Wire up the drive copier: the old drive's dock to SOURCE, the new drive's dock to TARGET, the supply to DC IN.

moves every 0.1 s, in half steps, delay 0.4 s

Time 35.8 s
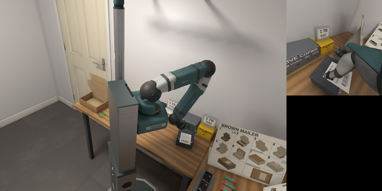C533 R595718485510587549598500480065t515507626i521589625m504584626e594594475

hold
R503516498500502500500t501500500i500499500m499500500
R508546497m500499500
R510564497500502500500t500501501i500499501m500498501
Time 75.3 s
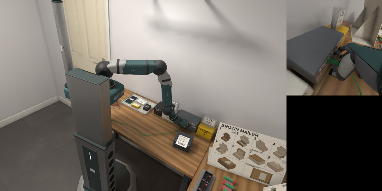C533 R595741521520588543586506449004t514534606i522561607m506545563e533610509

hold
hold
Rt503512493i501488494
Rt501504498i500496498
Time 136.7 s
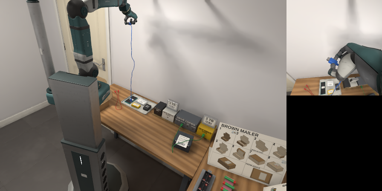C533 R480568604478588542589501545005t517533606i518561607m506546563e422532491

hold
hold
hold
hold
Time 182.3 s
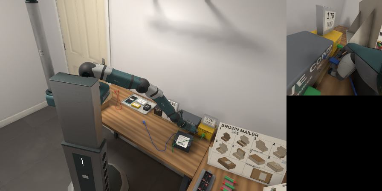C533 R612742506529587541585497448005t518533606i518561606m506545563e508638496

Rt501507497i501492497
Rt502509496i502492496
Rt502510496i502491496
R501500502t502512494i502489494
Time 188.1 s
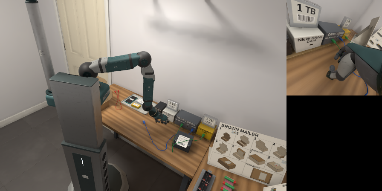C533 R550733517507597523598497483015t518526606i518568608m506544574e507597504

R428526527492480503500
R452518520496486501500
R477508512498492501500
R489504505
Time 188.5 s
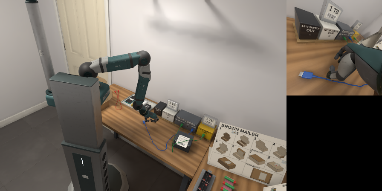C533 R532737523502599516600498499016t517525606i517569607m506544574e507598512

hold
R498500501500500500500
hold
hold
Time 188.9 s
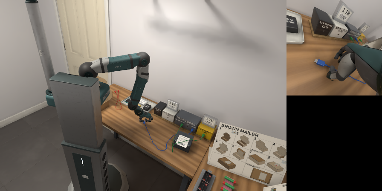C533 R521741527499599512599499511017t517525606i517569608m506544574e506602517

hold
R493526525500492500500i500499500
R487550544500486500500
R488554538500488500500
R496538518t501505500i500495500
R500520503
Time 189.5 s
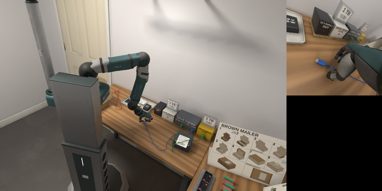C533 R521741527499599512599500511017t517525606i517569608m506544574e506602517

hold
Ri500498500
R500502500503502500500t500502500
R504502499513518501500t500500499i501497499
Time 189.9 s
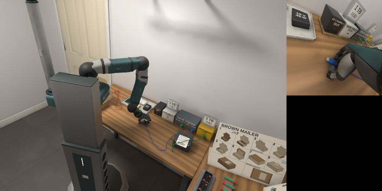C533 R519751533498599512598500518013t517527606i517566608m506544574e506611523

R508502497524532502500t501506498i502492497m500500497
R510502497531540502500t501509496i502489495
R513500498532540499500t501506498i501493497m500500497
R512500496532538497500t500502500i500497500m500500497
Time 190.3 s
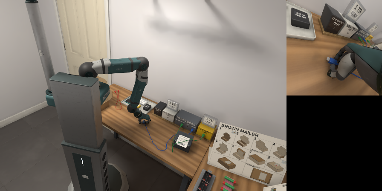C533 R519751533498599513599500516008t517530606i518564608m506544574e506612523

R510502497533534494500t499500500i500499500m500500497
R510502497531532492500t499499500m500500497
R510502497530528491500i500499500
R509502499526522491500t500499500i499500500m500500501
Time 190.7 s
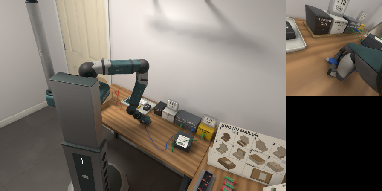C533 R521751534504594534599500489005t518532605i519560607m506544571e506615521

R504502499520516493500t500501500i500499500m500500503
R500502500512508496500t500505498i501495498m500500502
R499502498t501510496i502491495m500500499
Rt501511495i502489494m500500497
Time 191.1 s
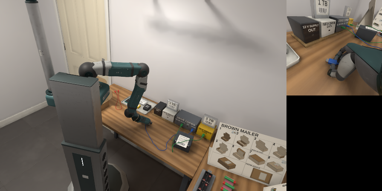C533 R524750534517584551595500468006t518531606i518560607m507544568e507622520

R500502500500500500500m500500497
R500502500t500512494i502487494m500500497
R500500500i502488494m500500497
R500492500t500511494
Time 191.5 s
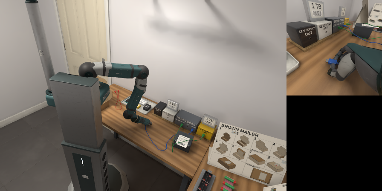C533 R524750534522580556593500463005t518532606i518560607m507544569e506625520

R500480500
R500460500t500508496i502490496m500501498
R504444499t499504498i501494498
R518436494498502501500t499503498i501495498
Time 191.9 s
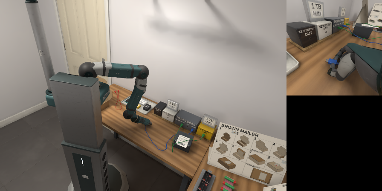C533 R524750534522580556593500463005t518532606i518560608m507544565e507625519

R539434489496502501500
R559438482492502503500t500502498
R572442477491504504500m500500501
R580444474491504504500i501496498
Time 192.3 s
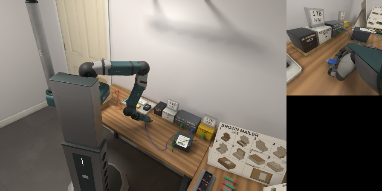C533 R524743534523580556593500463005t518532606i518560608m507544563e507618519

R580446474491502504500m500500502
R562458480492502503500
R539472486
R519486492
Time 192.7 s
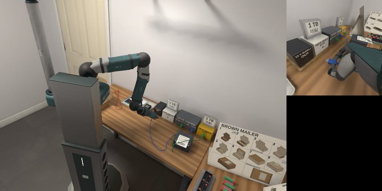C533 R537729530522583551592500460005t518532606i518560608m507545563e507602515

R506494495498500501500
hold
hold
B501500499
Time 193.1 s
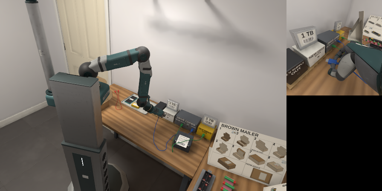C533 R548722527521585548591500459005t518532606i518560608m507545565e505591510

B508500491
B521500476
B536499462
B549499454
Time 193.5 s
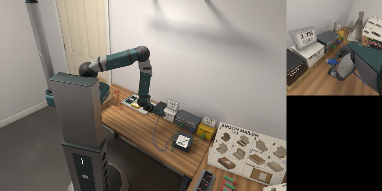C533 R549721526521586547591500459005t518532606i518560608m507545565e505590509

R502502503 B558498444
R502502499 B561498438
B560498436
B554498442
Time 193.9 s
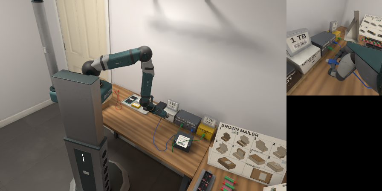C533 R555721523525586545587500451005t518532606i518560608m507545565e509590510

B544499451
B530500467
R498498497 B515501484
R497498500
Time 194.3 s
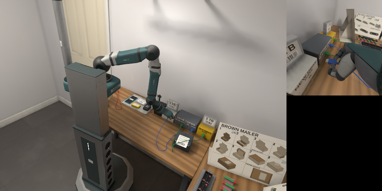C533 R567722523532586540578500438005t518532606i518560608m507545565e520590517

hold
hold
hold
hold
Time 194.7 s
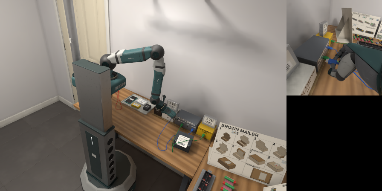C533 R575722521536586537571500430005t518532606i518560608m507545565e527590520

hold
hold
hold
hold
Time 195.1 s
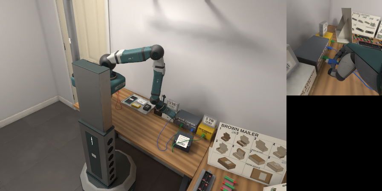C533 R575722521536586537571500430005t518532606i518560608m507545565e527590520

R469526525502498496500 B500500500
R440552551503494493500
R434574562504492492500t499502499i500495497
R454578556503492493500t499501499
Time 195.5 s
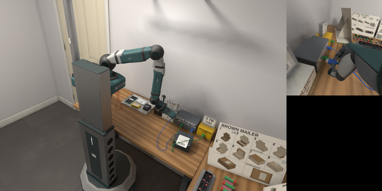C533 R574722520536586537571500430005t518532606i518560608m507545565e527590520

R475568538502494496500
R495546521502496499500
R504522509t500502498i501495497
R502510503t500502499
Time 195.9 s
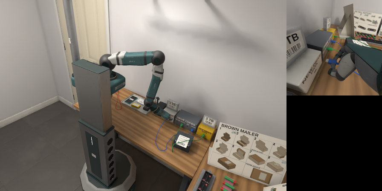C533 R564732530538584540574499433005t517532606i518560608m507545565e531600524

hold
hold
hold
hold
